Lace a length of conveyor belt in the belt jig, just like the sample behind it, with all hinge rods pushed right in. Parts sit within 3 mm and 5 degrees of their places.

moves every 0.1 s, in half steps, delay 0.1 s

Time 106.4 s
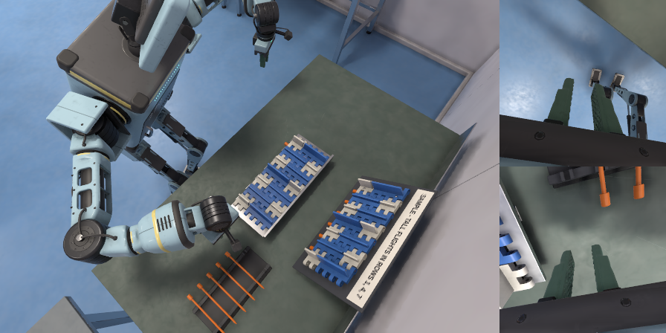C565 R477730293499600501435500424024e401677279 L510715468500600500463499407024e483667540

R504532436
R503534469 L500502500
R502522490
hold
hold
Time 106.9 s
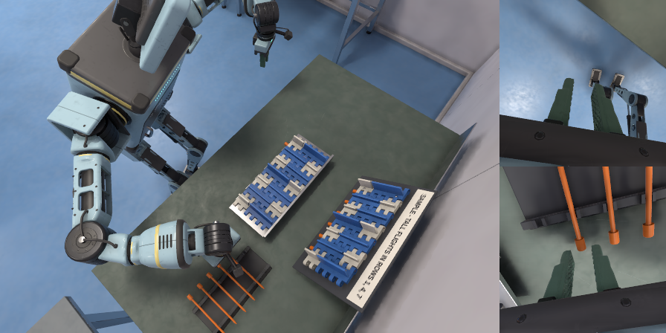C565 R478736284499600501435500424024e401679279 L510715468500600499463499407024e483667540

hold
R500504500
R502510501500502500500
R502518501
R500522500
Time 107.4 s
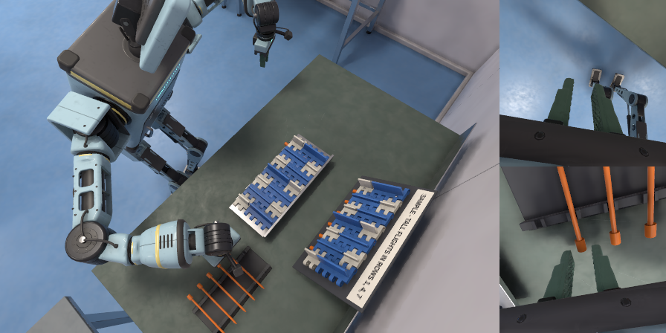C565 R478739284500600500435500424024e401679279 L510715468500600499463499407024e483667540

R498518499
R500508500
hold
hold
R500500500500500500476
hold
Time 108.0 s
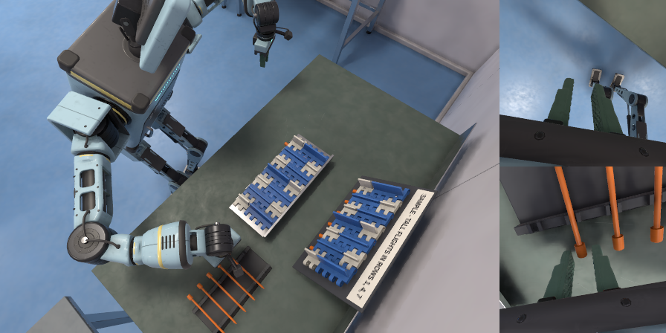C565 R478741284500600500435500424023e401680279 L510715468500600499463499407024e483667540

hold
hold
hold
hold
R499486502
R495472506
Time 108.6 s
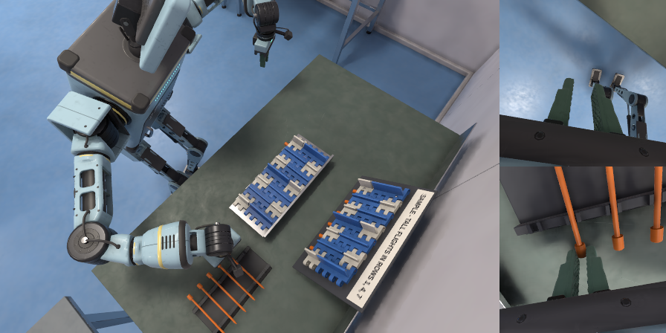C565 R478740284499600500435500424011e401680279 L510715468500600500463499407024e483667540

R482470529500504500500
R466478557500508500500
R451486585500514500500
R441494603501518503500e469492495
R435500611501520503500
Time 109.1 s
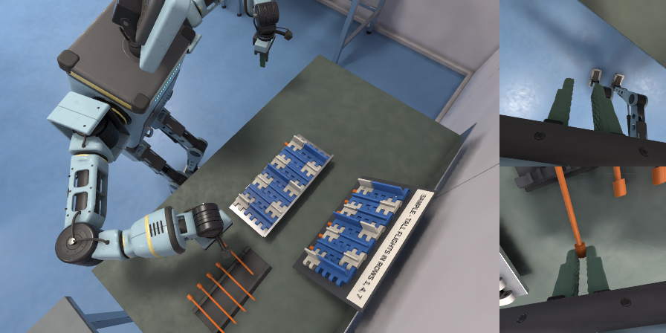C565 R466734304499600500427500432011e394678278 L510715468500600499463499407024e483667540

R436500614500520500500
R437500616502520501500
R442500619502520501500
R459500622502522501500
R476500627502520501500e584498518
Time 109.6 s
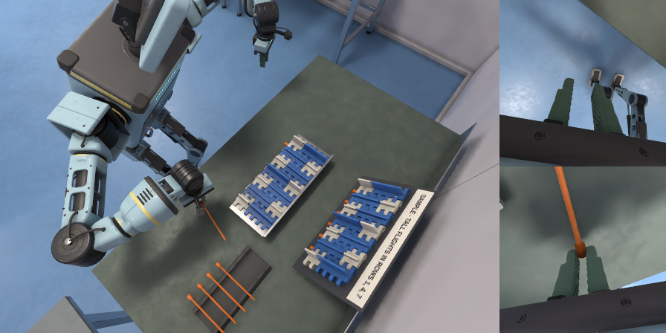C565 R452734332500600500416500446011e397679279 L510715468500600500463499407024e483666540

R498502631e619496533
R519502629500496500500
R542502622500486500500
R560498615502480501500
R574500608502480501500e617500585
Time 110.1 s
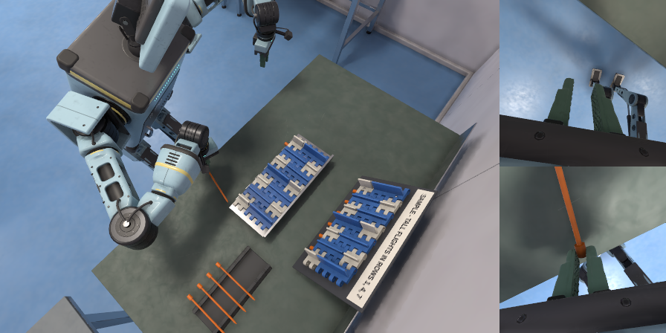C565 R459734365499600500418499442011e432679293 L510715468500600500463499407024e483666540

R584500601503480499500e601496592
R589500595501480498500
R592500594501480498500
R589500590501480498500
R581500583501482498500
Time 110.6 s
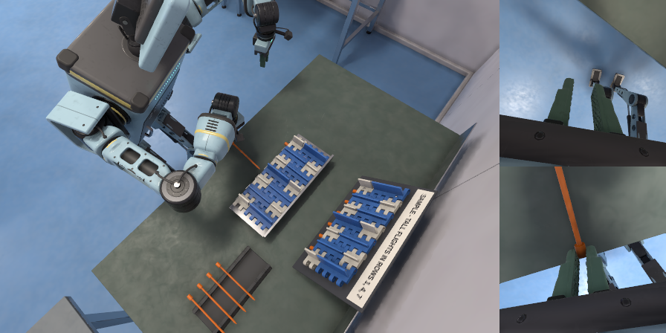C565 R482734391498600500430499429011e455679319 L510715468500600500463500407024e483666540

R562500563501486498500
R538500537501492498500
R519500515501496498500
hold
hold
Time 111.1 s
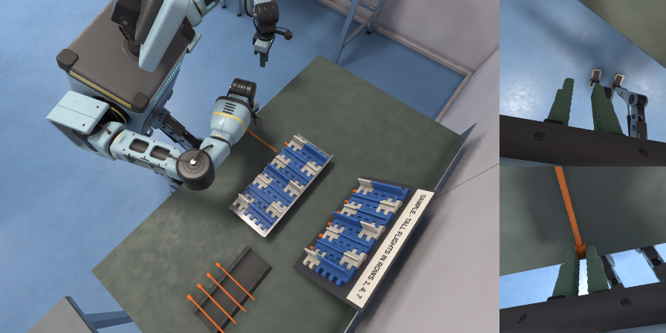C565 R491734401499600500435500424011e461679330 L510715468500600500463499407024e483666540

R501500498
hold
R507500494
R512500488502502501500
R515500485
R521500483500500500500
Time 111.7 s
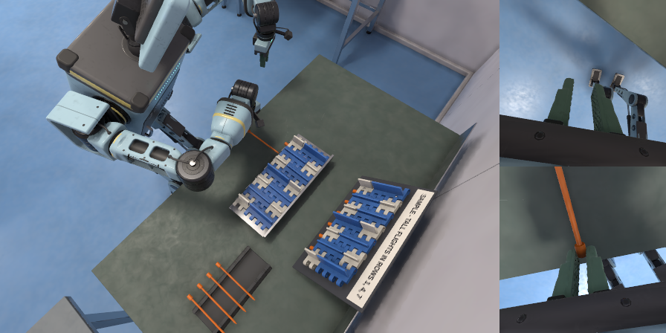C565 R493734399499600501435500424011e460679329 L510715468500600499463499407024e483666540

R528500477
R535500470
R542500464
R547500458
R554500454
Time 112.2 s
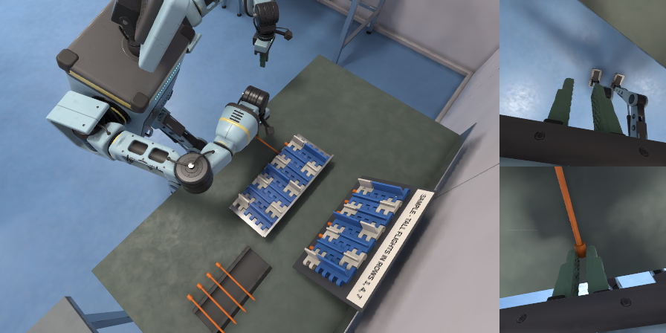C565 R504734391499600501435500424011e459679327 L510715468500600499463499407024e483666540

R557500451
R556500453
R551500455
R543500462
R536498468
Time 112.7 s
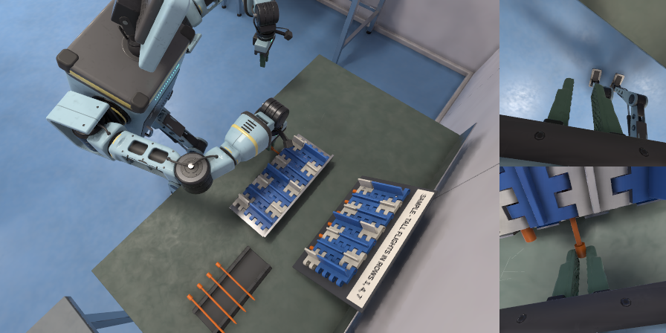C565 R518735378499600501435500424011e460679328 L510715468500600500463499407024e483666540

R527498479
R516500489
R506500496
R503500497500500500515
R501500498500500500506
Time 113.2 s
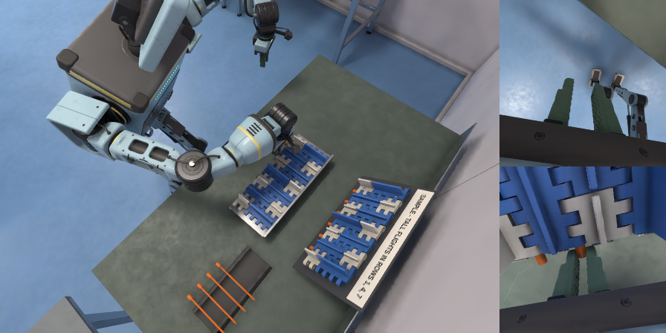C565 R522735375499600501435500424025e460679329 L510715468500600499463499407024e483666540

hold
hold
hold
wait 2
R497482501
R494462499
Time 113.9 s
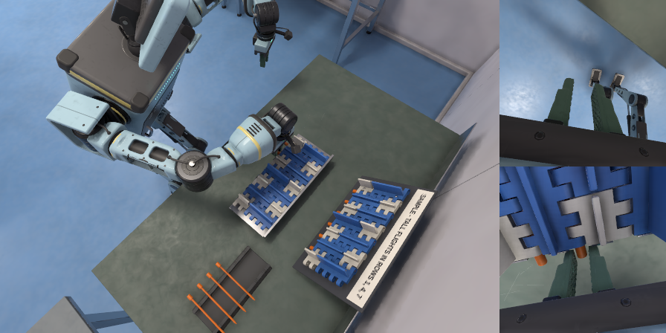C565 R521732375499600501435500424017e460678329 L510715468500600499463499407024e483666540

R480438480
R468430453500500500507
R458442418
R452468391
R451488379e432494406
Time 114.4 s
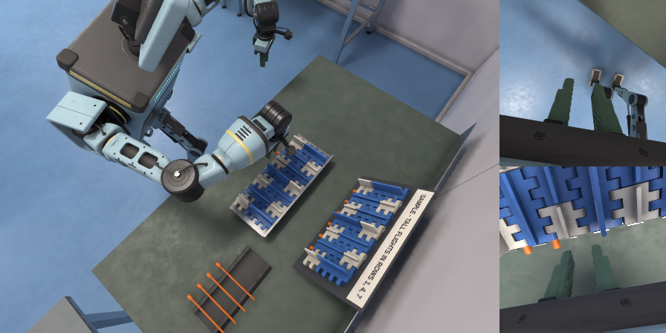C565 R513719359500600500435500424024e451672313 L510715468500600499463499407024e483666540

R454500378e430498416
R452504378e427502423
R452504378
R447508380
R444506381
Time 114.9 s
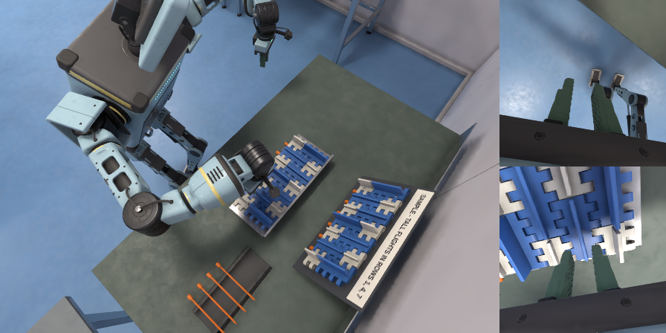C565 R500720326500600501435500424024e431672293 L510715468500600499463499407024e483666540

R440504383
R439504383
R435506385
R434508389e417502469
R434516394e421500476
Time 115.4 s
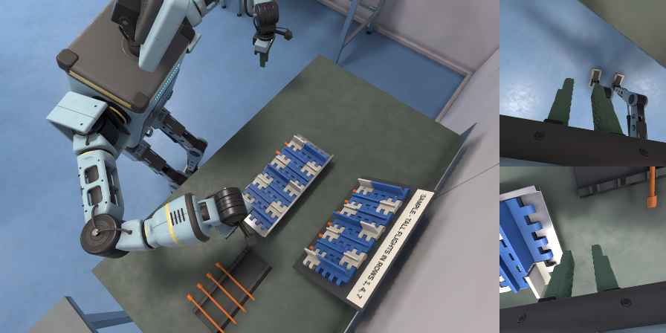C565 R483721295499600501435500424024e408674281 L510715468500600499463499407024e483666540

R439526402
R450544421
R463558440
R479558464
R491546485
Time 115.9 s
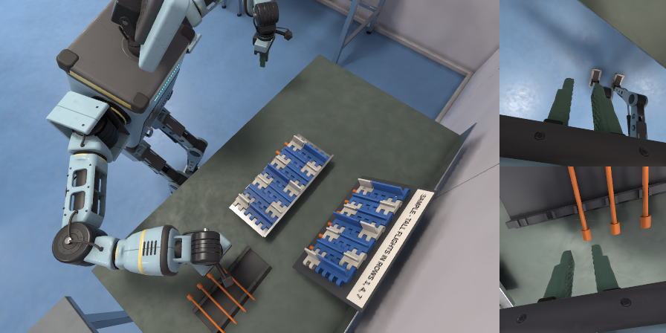C565 R471733276499600501435500424024e394678278 L510715468500600499463499407024e483666540

R499526497
hold
hold
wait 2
R500502500
R501508503
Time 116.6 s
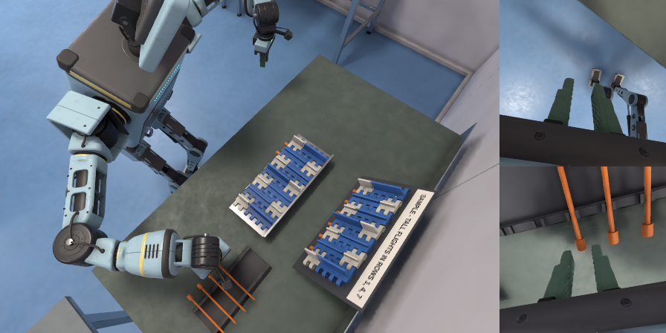C565 R471737275499600500435500424024e394679278 L510715468500600499463499407024e483666540

R499518502
R500524500
R501518498
R500508500
hold
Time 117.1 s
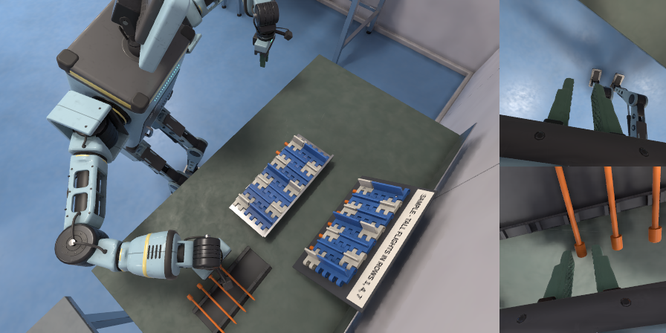C565 R471741276499600500435500424024e394681278 L510715468500600500463499407024e483666540

R500500500
R500500500500500500476
hold
hold
hold
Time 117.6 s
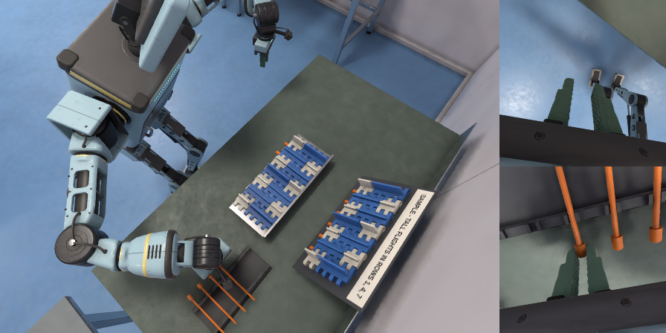C565 R471741276499600500435500424011e394681278 L510715468500600499463499407024e483666540

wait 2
R499484502
R496470509
R485470537500506500500
R471478570500512500500
R457488601500514500500
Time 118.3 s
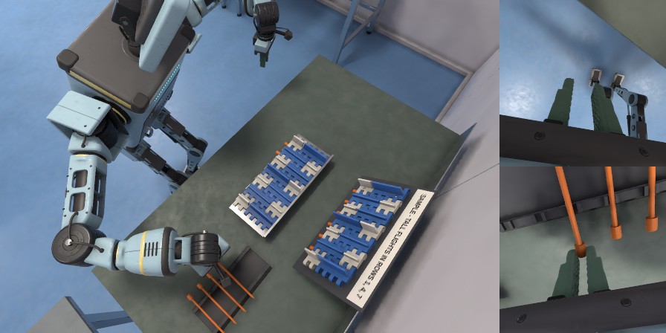C565 R469736281499600500433500426011e391679278 L510715468500600500463499407024e483666540

R449496618500518500500e470492498
R447500623502520501500
R448500626502520501500
R451500629502520501500
R456500632502520501500
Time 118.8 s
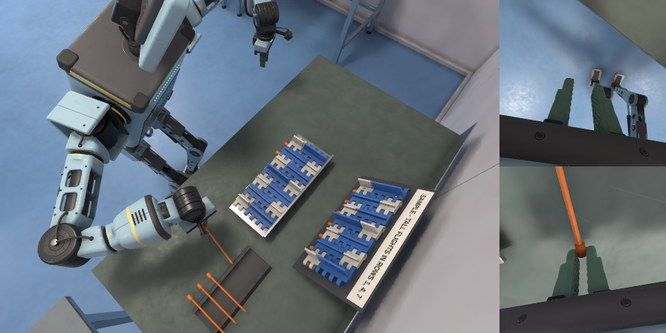C565 R455734313500600500421500438011e387679277 L510715468500600499463499407024e483666540

R471500634502520501500
R488500635502520501500e600500516
R507500635502508501500e630498532
R529500631502492501500e648502551
R548502627502482501500e651506568
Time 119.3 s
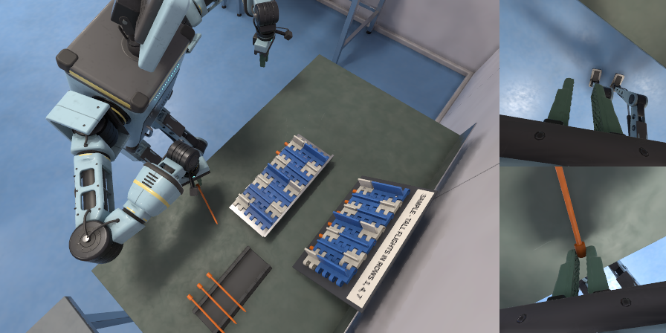C565 R451734348499600500414499449011e416679284 L510715468500600500463499407024e483666540

R564502621502476501500e642504584
R580500610500474500500e626502591
R588500601501474498500e603500592
R591500596503476499500
R586502587503478499500
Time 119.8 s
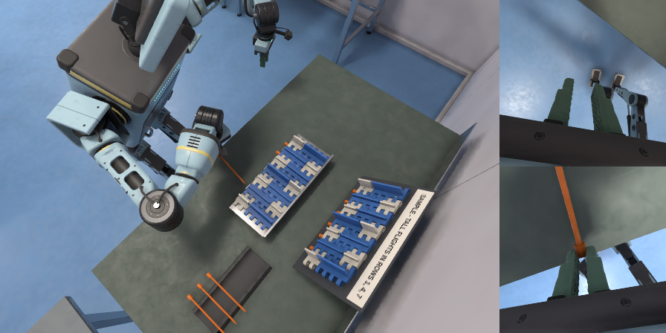C565 R470734379498600500427499431011e448680308 L510715468500600500463499407024e483666540

R565502564501484498500
R543500541501488498500
R522500519
hold
hold
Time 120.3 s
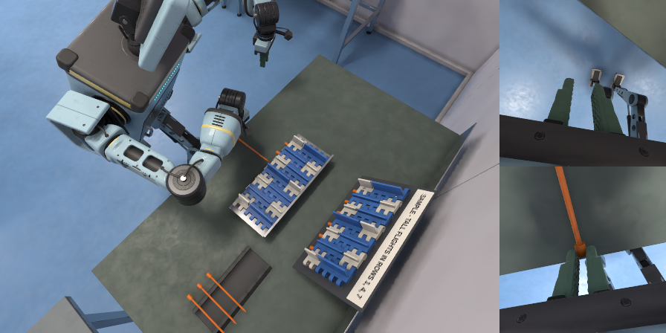C565 R483734392499600501435500424011e455680319 L510715468500600500463499407024e483666540

hold
R505500494
R511498490
R515498485
R519500482
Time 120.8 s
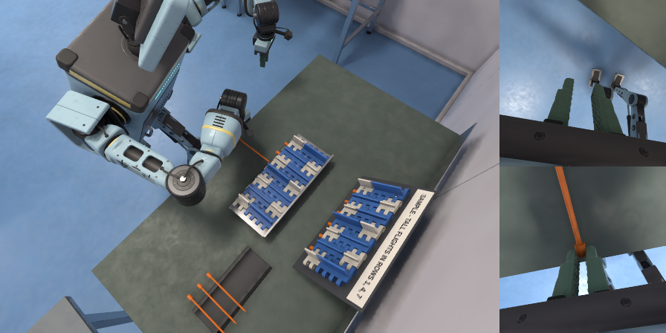C565 R484734390499600501435500424011e455680318 L510715468500600499463499407024e483666540

R529500476
R535500470
R542500464
R549500459
R554500452
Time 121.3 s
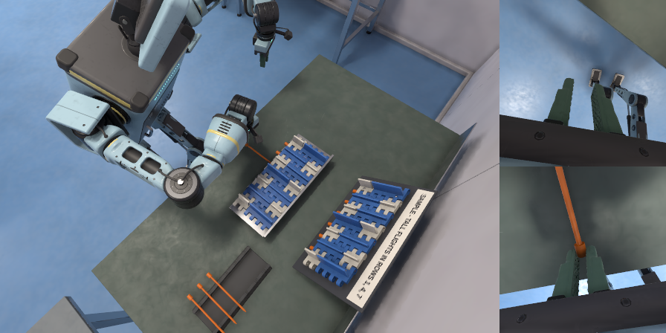C565 R495734381498600501435500424011e453680316 L510715468500600499463499407024e483666540

R557500451
R556500453
R552500458
R545500463
R536500468
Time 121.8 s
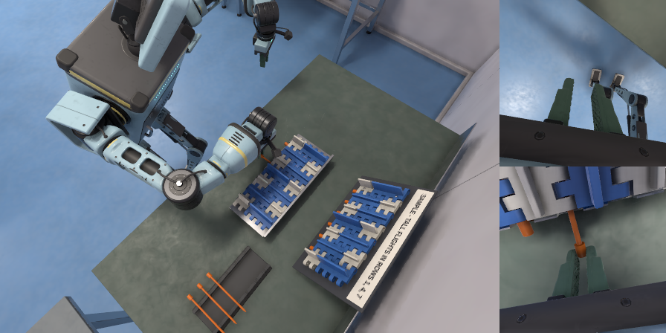C565 R509735369499600501435500424011e453680316 L510715468500600499463499407024e483666540

R526500477
R515498487
R507498494
R503500499498500499515
R502502501498500499506
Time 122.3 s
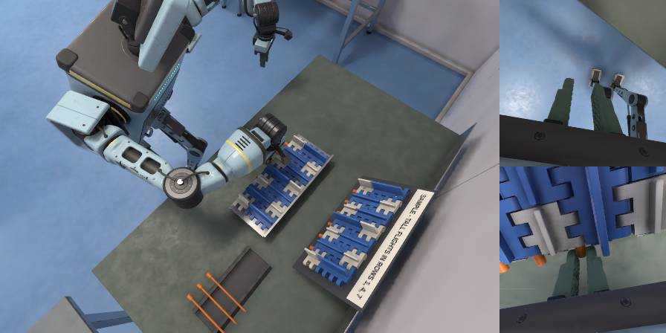C565 R513734365499600501435500424011e454680317 L510715468500600499463499407024e483666540

R500500500500500500500
hold
hold
hold
hold
R499484502
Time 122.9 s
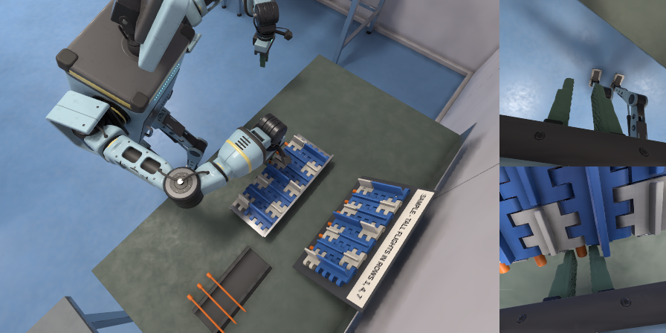C565 R513735365499600501435500424017e454680317 L510715468500600499463499407024e483666540

R494462499
R483436488
R472424465500500500507
R459436431
R448462400e436478423
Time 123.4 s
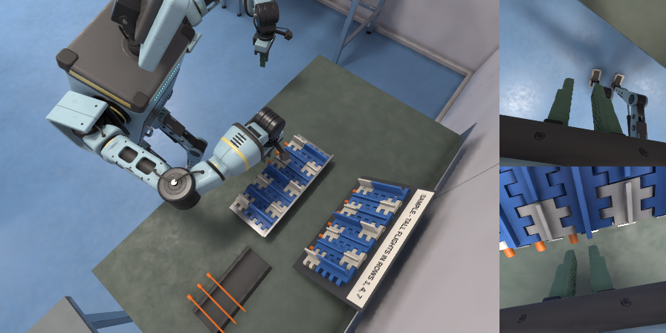C565 R509721361499600500435500424024e448672309 L510715468500600499463499407024e483666540

R446488386
R448502382
R449510383
R450512381
R449514383
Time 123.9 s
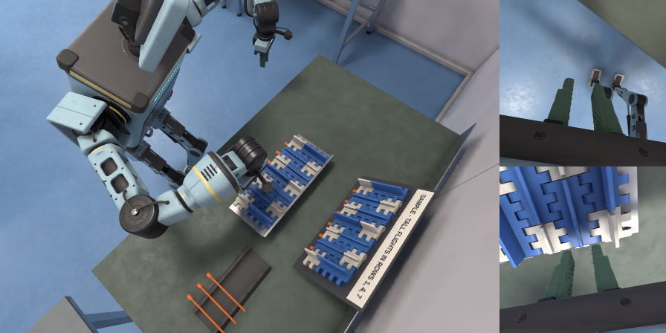C565 R495719330499600501435500424024e427673290 L510715468500600499463499407024e483666540

R448514380
R449512383e420502464
R449512385e419500470
R447512384e421502476
R445514383
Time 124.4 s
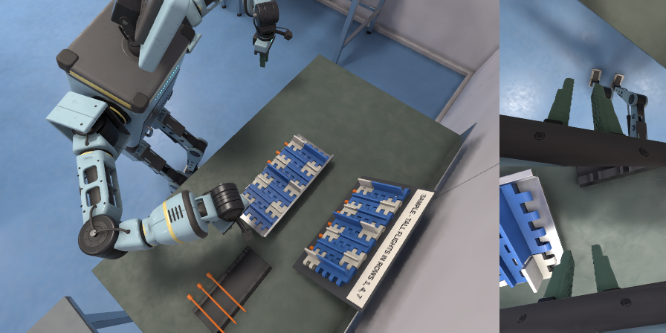C565 R481722298499600501435500424024e405675280 L510715468500600499463499407024e483666540

R439514387
R438514393
R443532413
R456552436
R476554465
